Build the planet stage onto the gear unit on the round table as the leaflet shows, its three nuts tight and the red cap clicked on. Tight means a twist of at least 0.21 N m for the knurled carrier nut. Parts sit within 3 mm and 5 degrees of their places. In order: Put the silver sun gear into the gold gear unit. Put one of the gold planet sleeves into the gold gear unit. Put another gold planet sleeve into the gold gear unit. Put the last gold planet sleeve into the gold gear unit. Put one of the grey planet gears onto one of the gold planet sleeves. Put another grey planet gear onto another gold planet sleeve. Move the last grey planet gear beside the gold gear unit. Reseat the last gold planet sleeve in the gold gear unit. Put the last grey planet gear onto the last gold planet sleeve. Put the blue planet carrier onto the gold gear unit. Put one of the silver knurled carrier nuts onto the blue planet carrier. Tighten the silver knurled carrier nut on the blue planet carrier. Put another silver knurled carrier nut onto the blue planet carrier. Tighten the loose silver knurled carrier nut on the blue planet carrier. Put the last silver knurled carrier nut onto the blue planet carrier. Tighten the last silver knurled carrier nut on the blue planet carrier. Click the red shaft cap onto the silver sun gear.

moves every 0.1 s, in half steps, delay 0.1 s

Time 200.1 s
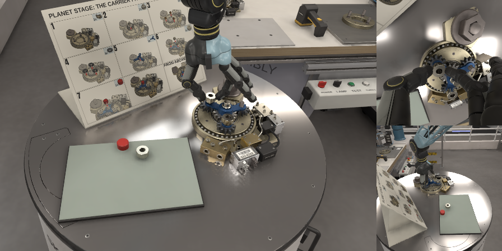C542 R521632425516599498598484490023t500475675i530606670m500522677r470607671e439508352

R502498499500594500500i500492504m500473488r500499500
R502498499500596500500t500518494m500473489r500499500
R502498499499596498500i500496502r500498501
R502498499499596498500i500496501m500474489r500495502
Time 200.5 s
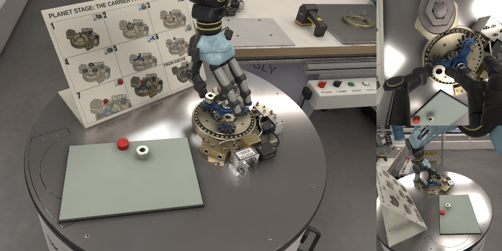C542 R521632425512599488570483431023t500475675i530598675m500521677r470606671e435516360

R502500499500596500500t500518494i500497501m500475490r500495503
R502500499500596500500t500516494m500477490r500495503
R503498498500596500500m500478491r500495502
R501498497500596500500t500515495m500479492r500498501
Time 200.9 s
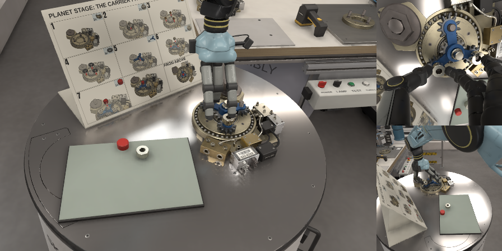C542 R521632425502599483511483402023t500475675i530594676m500521677r470600674e435524366

R502500496501596502500t500514495r500498500
R502498496501596502500m500480492r500497501
R501498497499578503500r500497501
R501500497498542501500t500513495m500481492r500498501
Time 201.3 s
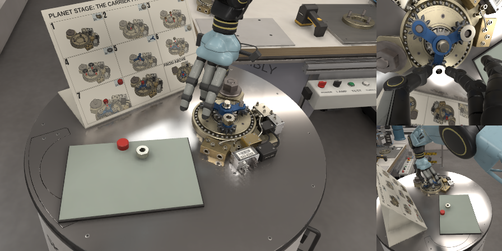C542 R521632425491599486447483417024t500475675i530594676m500521677r470596676e438530367

hold
hold
R499498498t500509497m500487495
R499496498t500504499m500495498
R499492498500492500500t500499500m500500501e495500503
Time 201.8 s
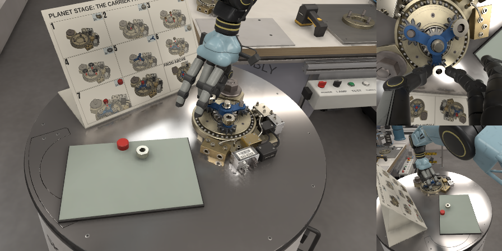C542 R521632425489598486438482423024t500474675i530594676m500522677r470595676e439531368

R499490498500480500500m500501500e492496503
R499492498500450500500e490488499
R498494497500422500500t500500499m500501499e486480497
R498498497500406500500t500498500m500503500
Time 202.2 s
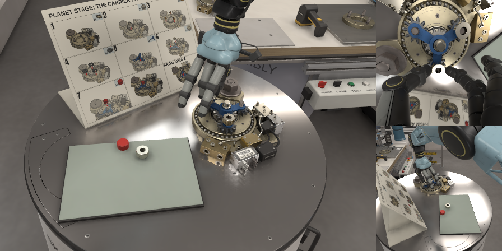C542 R521631425491598485452483414028t500472676i530594676m500523678r470595676e438530368

R496500498500402500500
R497500499499402498500t500498500
R496500498501402497500
R496500498501404497500
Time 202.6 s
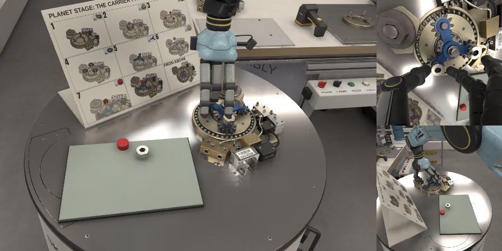C542 R521631425502598483516483403032t500470676i530594676m500525678r470595676e435524366

R497498499500404500500t500501500i500510495m500502500r500510495
R499498498499404498500t500501500i500517491r500519490
R499500498499404498500i500517491r500520489
R498498497502404499500i500516489m500501500r500515490
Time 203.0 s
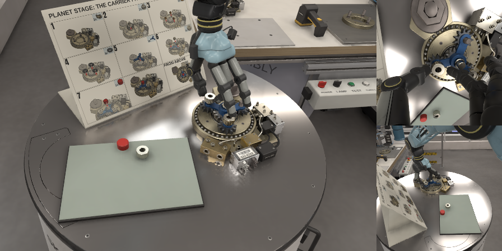C542 R521631425513599488574483435034t500470676i530603672m500527678r470604672e433515361

R501498497502404499500i500514490r500511491
R502498496500406500500i500511491r500509492
R499500498500408500500t500499500r500505496
R499498498500410500500r500505496
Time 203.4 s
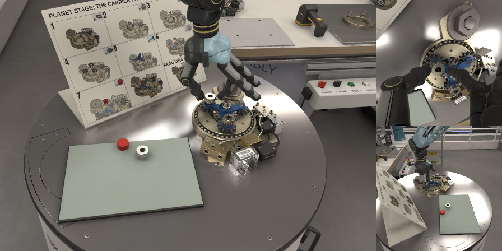C542 R520631425517598499598483497034t500470676i530623659m500528678r470620661e437507352

R501498497500412500500i500505496
R502498496500412500500i500505496r500502498
R503502498500412500500r500502498
R503502498501412502500
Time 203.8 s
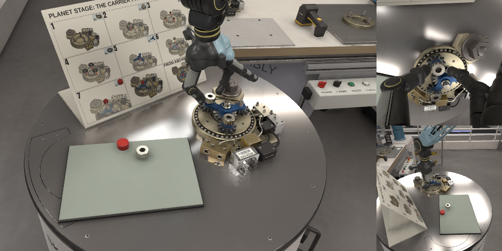C542 R520631425515598509581483556035t500469676i530624658m500528678r470623659e446503342

R502506499501414502500r500503497
R502508499501426502500
R502506499500458500500
hold
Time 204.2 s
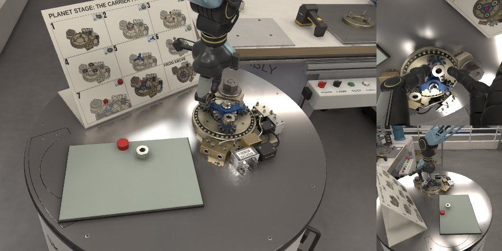C542 R520632425506598516535483592035t500469676i530623658m500528678r470622659e457504333

hold
hold
hold
R501500497501504502500t500501500r500503498
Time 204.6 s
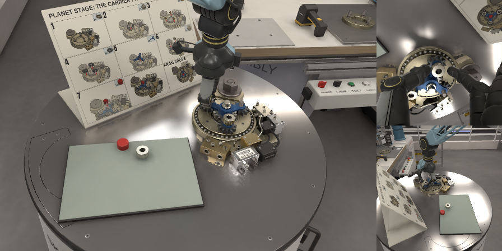C542 R520632425506598516530483594035t500469676i530623658m500528678r470622659e458505332

R499500498501506502500t500504500m500496500
R502500499500512500500
R500498500500520500500t500504500m500496500
R498498501500544500500t500504500m500496500
